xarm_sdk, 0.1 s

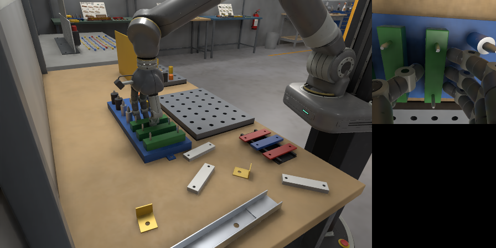R 704 59 918, 1 -3 -100, 40 -92 4, 32, tips 0 -28 176, 30 27 178, 0 27 178, -30 27 178. Base. Camera 677 758 1282, -12 -87 -48, -99 12 3
arm.set_servo_cartesian([704.3, 59.5, 918.2, 177.9, 0.0, 23.5])
arm.set_gripper_position(177)
arm.move_thumb(0.0, -28.3, 175.8)
arm.move_index(30.3, 26.7, 178.4)
arm.move_middle(0.0, 26.7, 178.4)
arm.move_ring(-30.3, 26.7, 178.4)
base.move(0.0, 0.0, 0.0)

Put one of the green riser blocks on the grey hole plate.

arm.set_servo_cartesian([706.2, 60.3, 918.0, 177.8, 0.0, 23.5])
arm.set_gripper_position(71)
arm.move_thumb(0.0, -24.0, 176.1)
arm.move_index(30.3, 23.4, 178.3)
arm.move_middle(0.0, 21.3, 178.4)
arm.move_ring(-30.3, 21.2, 178.4)
base.move(-0.3, 0.0, 0.0)
